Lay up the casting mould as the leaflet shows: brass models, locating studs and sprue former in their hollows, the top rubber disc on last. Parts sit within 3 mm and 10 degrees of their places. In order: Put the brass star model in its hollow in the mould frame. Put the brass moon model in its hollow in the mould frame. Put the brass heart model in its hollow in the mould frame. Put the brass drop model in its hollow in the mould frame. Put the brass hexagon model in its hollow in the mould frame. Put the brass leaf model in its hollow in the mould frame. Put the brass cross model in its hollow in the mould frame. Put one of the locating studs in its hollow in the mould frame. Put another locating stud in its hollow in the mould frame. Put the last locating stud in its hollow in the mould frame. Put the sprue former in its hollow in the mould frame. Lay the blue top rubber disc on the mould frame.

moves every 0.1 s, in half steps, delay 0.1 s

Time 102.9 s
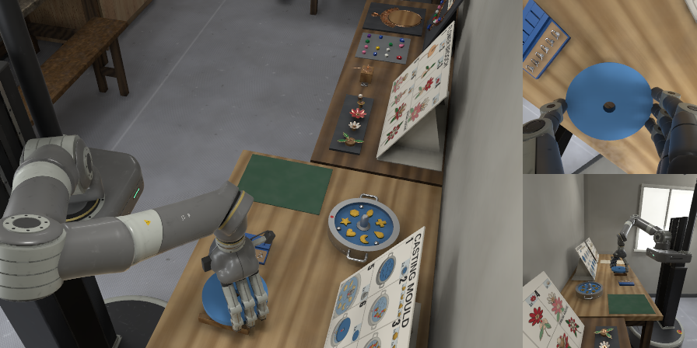C543 R484763431500600500545500411144t500414676i530577679m500582678r470576678e417653368

R582474559e591494540
R584478561e590502541
R582484559e585502545
R582486559e583506548
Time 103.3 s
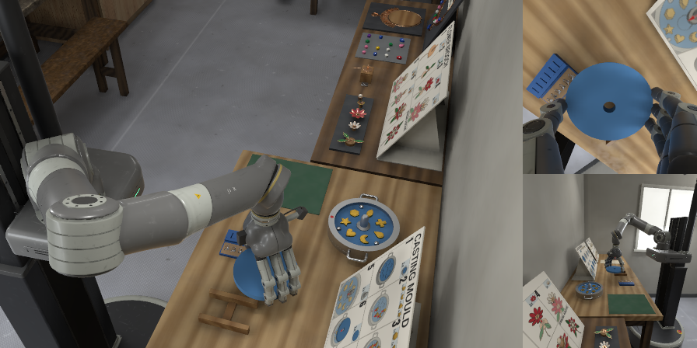C543 R502758443499600500545500411144t500414676i530577679m500582678r470576678e436651376

R582488559e578512550
R585488560e575516552
R585490560
R582492559
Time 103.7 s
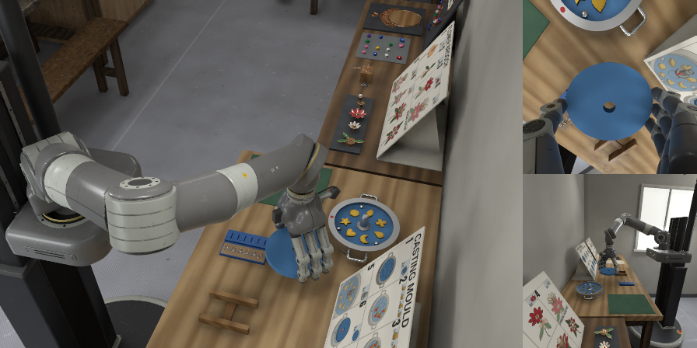C543 R520756457499600500545500411144t500414676i530577679m500582678r470576678e454653388

R582494559
R584494561
R584496558e560530568
R584498558e557534570
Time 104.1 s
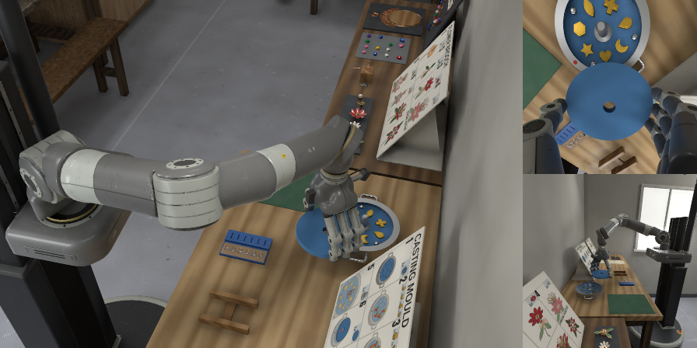C543 R539755470499600500545501411144t500414676i530577679m500582678r470576678e469657402

R584500558e554534576
R581502558e549534580
R568506548
R553508538
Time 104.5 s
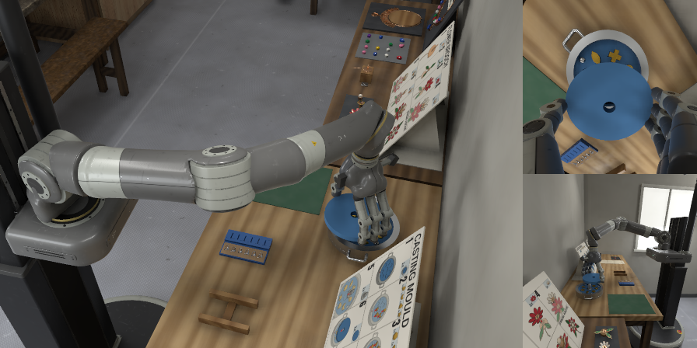C543 R557755483499600500545501411144t500414676i530577679m500582678r470576678e481665420

R532512522
R515514507
R506508500
hold
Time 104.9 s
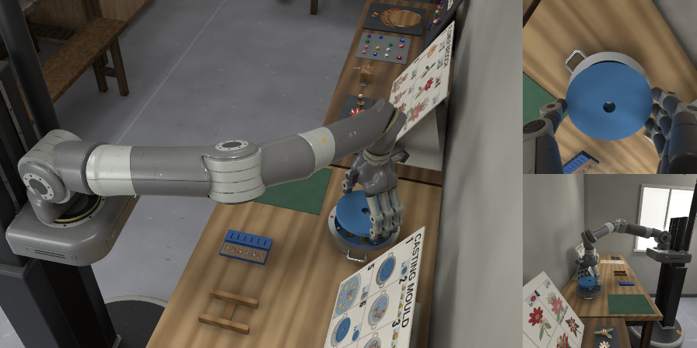C543 R563759487499600500545500411144t500414676i530577679m500582678r470576678e486671429

hold
hold
hold
hold
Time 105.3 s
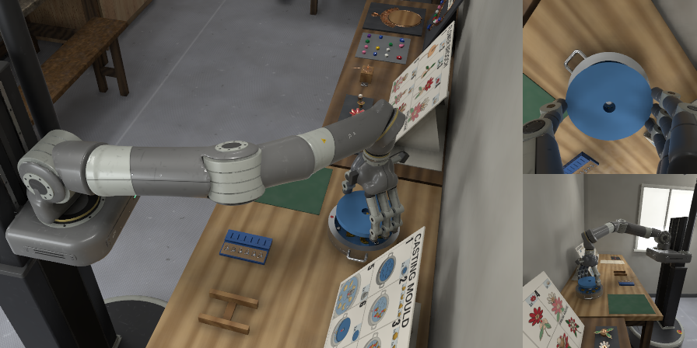C543 R563759487500600500545500411144t500414676i530577679m500582678r470576678e486671429

R500504500
R500510500
R499518501
R499522501
R500522500
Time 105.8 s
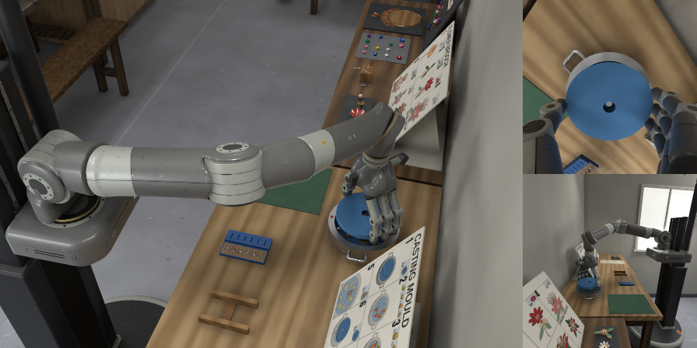C543 R563761488500600500545500411144t500414676i530577679m500582678r470576678e486672429

R500518500
R500516500
R500512500t500518504i500492501r500492501
R500506500
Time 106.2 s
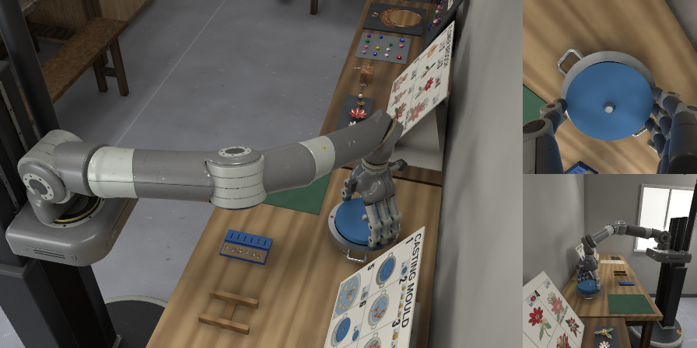C543 R563766488500600500545500411144t500414676i530577679m500582678r470576678e487675429

R500502500
hold
hold
R499500499t500509503i500496501m500495502r500496501
Rt500499500i500500501m500500501r500500501
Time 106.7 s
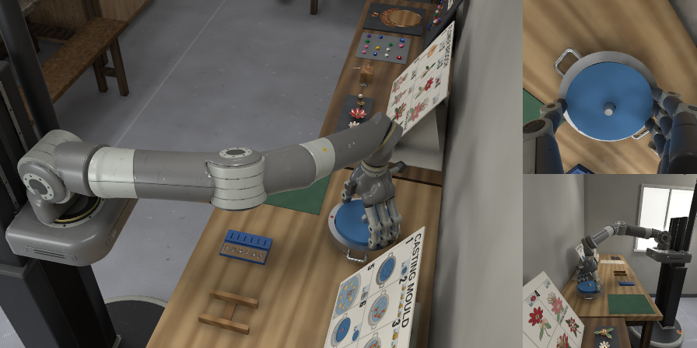C543 R563767488500600500545500411144t500415676i530577678m500582678r470576678e487675429

Rt500498500i500502500m500502500r500502500
R500500500t500498500i500503500m500503500r500503500
Rt500497500i500504500m500504500r500504500
Rt500494500i500509500m500506500r500509500
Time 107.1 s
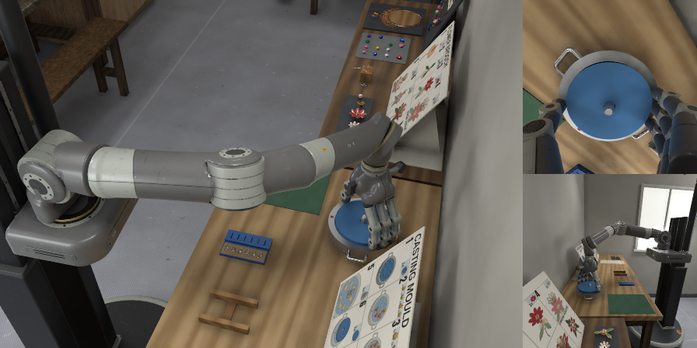C543 R563767488500600500545500411150t500412676i530579678m500585678r470579678e487675429

Rt500496500i500509500m500503500r500509500
Rt500499500r500507500
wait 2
R500492500
R500480500
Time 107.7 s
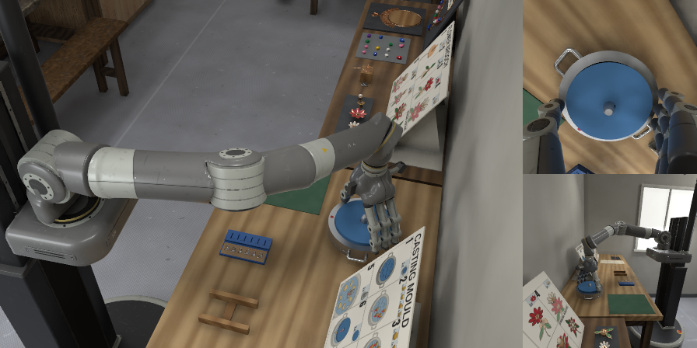C543 R563767488500600500545500411152t500409676i530589678m500589678r470589678e487675429

R497468500501500496500
R493458498502500487500
R489450497502500479500e473454451
R482446495503500472500e463448439
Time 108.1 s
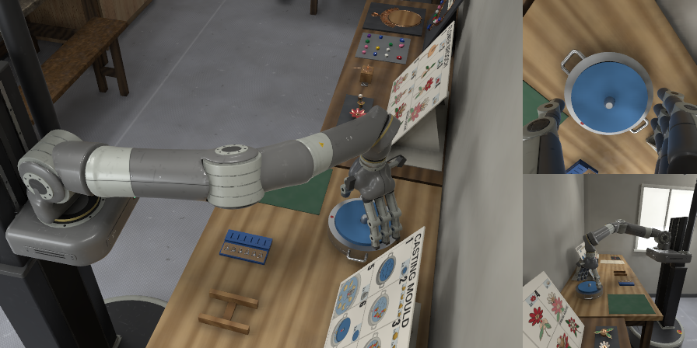C543 R563761488505600501545499411152t500409676i530589678m500589678r470589678e485670426

R476444495506500469500e454440436
R475442497508500468500e450440440
R473444495506500466500e449446444
R470446495506500466500
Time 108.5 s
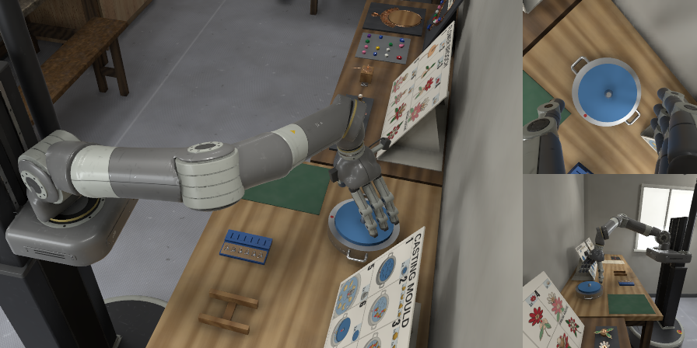C543 R559749487528596504544491411152t500409676i530589678m500589678r470589678e476657413

R473454495506500472500
R477466497503500480500
R487482498502500490500
R494494500501500496500
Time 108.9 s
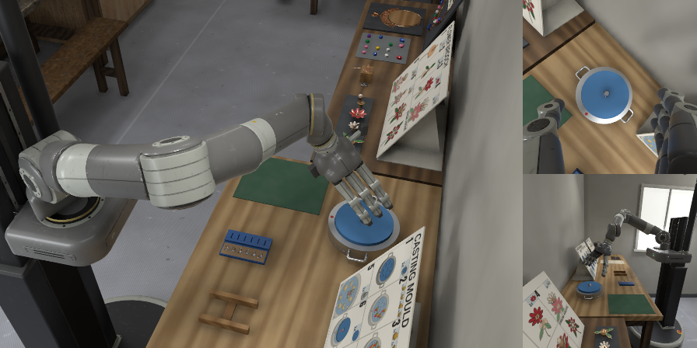C543 R553738486548587507541485410152t500409676i530589678m500589678r470589678e466647405

hold
hold
hold
hold
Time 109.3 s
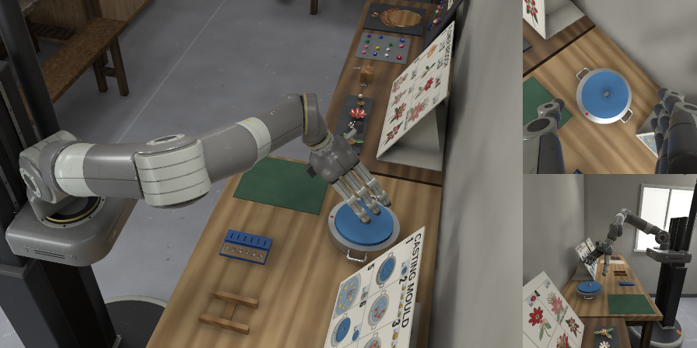C543 R553738486550586508541485410152t500409676i530589678m500589678r470589678e464646404

hold
hold
hold
hold
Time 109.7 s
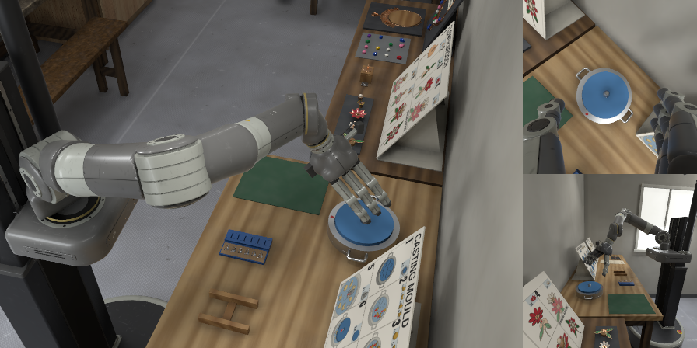C543 R553738486549587508541485410152t500409676i530589678m500589678r470589678e464646404

hold
hold
hold
hold
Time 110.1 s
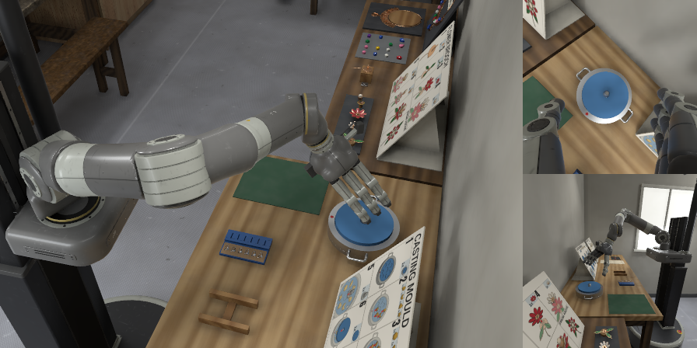C543 R553738486549587508541485410152t500409676i530589678m500589678r470589678e464646404

done
